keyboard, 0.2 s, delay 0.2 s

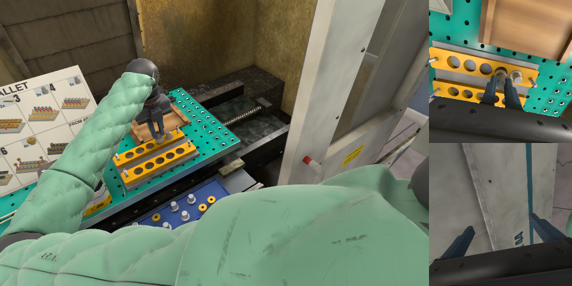R 513 843 405, -47 58 67, 36 81 -45, 110. L -208 545 618, 0 100 -1, 83 0 56, 16. Base. Camera 1568, -3 70 72, 100 4 0

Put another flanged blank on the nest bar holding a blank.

L> x16
